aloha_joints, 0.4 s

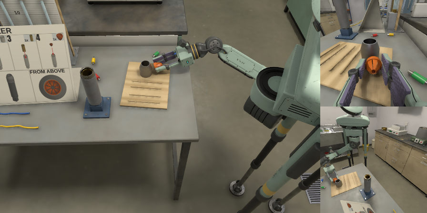R joints 112 56 -85 124 -78 50 -37, 677 -152 39, 76 56 -32, 59 -81 0, 36. Torso joints 596. Base. Camera 327 598 859, 24 -54 -81, -90 -43 1
[1.946, 0.984, -1.478, 2.171, -1.368, 0.880, -0.645, 0.30, 0.596, 0.000, 0.000, 0.000]

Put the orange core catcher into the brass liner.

[1.954, 0.968, -1.485, 2.171, -1.364, 0.876, -0.664, 0.48, 0.596, 0.000, 0.000, 0.000]
